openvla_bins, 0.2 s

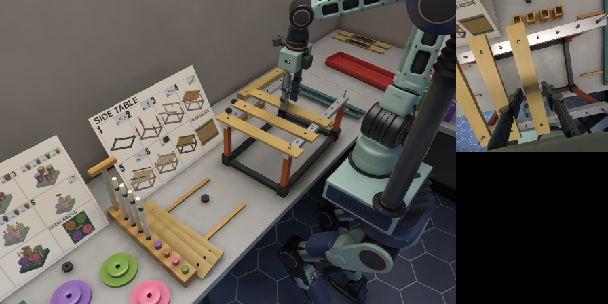R 201 -174 1169, 0 74 67, 62 -53 58, 49. Base. Camera 880, 0 -74 -67

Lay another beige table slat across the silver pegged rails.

126 109 137 128 115 117 91 128 128 128
